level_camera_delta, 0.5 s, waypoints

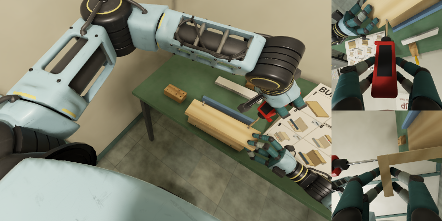R 313 507 202, -73 2 69, -9 99 -11, 11, tips 18 -16 130, 19 11 130, -19 17 130, -19 -10 131. L 316 328 256, 62 75 25, -37 0 93, 34, tips 19 22 129, 19 -28 131, -19 -27 130, -19 23 130. Base. Head 27 56. Camera 677, 0 83 56, 100 0 0

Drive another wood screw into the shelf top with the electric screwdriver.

R501501501500501500489t500531483i500454453m500454461r500546452 L501511501500502501485t500464480i499554464m500552465r500450463 B500500500
